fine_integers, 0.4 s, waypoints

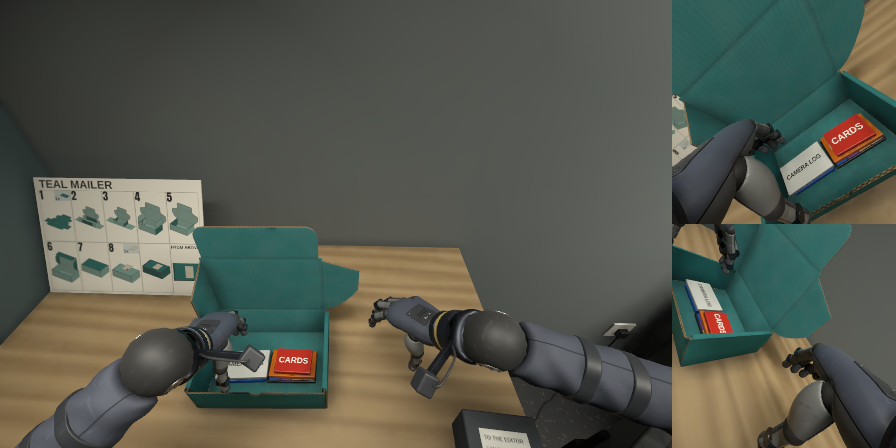R 439 -98 981, 12 10 -99, 77 62 15, 88, tips 15 -5 124, 21 98 125, 4 99 125, -12 98 122, -27 98 106. L 405 197 978, 0 0 -100, -100 0 0, 88, tips 15 5 124, 21 -98 125, 4 -99 125, -12 -99 122, -28 -99 105. Base. Camera 135 2 1522, 77 2 -64, 3 -100 0
43875,-9792,98148,13226,27716,2145,8788,1493,-474,12412,2134,9761,12534,394,9867,12527,-1215,9834,12209,-2740,9753,10586,40465,19705,97821,22246,-22163,53,8842,1471,498,12419,2054,-9825,12491,443,-9865,12531,-1223,-9852,12163,-2783,-9856,10541,0,0,0

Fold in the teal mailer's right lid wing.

44989,-11302,97960,10320,28788,3055,8702,1513,-453,12420,2132,9779,12531,391,9872,12523,-1211,9821,12189,-2754,9837,10563,43176,18953,96381,22248,-22178,73,8858,1478,514,12419,2050,-9821,12493,445,-9882,12530,-1220,-9869,12161,-2778,-9857,10549,-1,3,2
